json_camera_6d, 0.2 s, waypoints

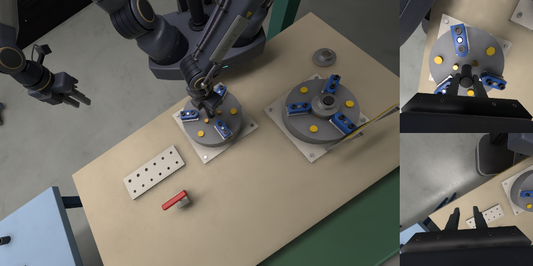R -386 -99 609, 20 29 94, 97 -18 -15, 32. L 32 -91 680, 18 28 94, 73 60 -32, 30. Base. Camera 763, -19 -29 -94
{"right": {"position": [-0.386, -0.099, 0.609], "rotation": [-0.125, -0.941, 0.313, 0.973, -0.178, -0.148], "gripper": 0.032}, "left": {"position": [0.032, -0.091, 0.680], "rotation": [0.655, -0.750, 0.097, 0.733, 0.599, -0.322], "gripper": 0.030}, "base": [0.000, 0.000, 0.000]}

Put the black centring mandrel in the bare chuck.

{"right": {"position": [-0.386, -0.099, 0.609], "rotation": [-0.124, -0.941, 0.314, 0.973, -0.178, -0.148], "gripper": 0.032}, "left": {"position": [0.033, -0.090, 0.684], "rotation": [0.655, -0.750, 0.096, 0.733, 0.599, -0.322], "gripper": 0.000}, "base": [0.000, 0.000, 0.000]}
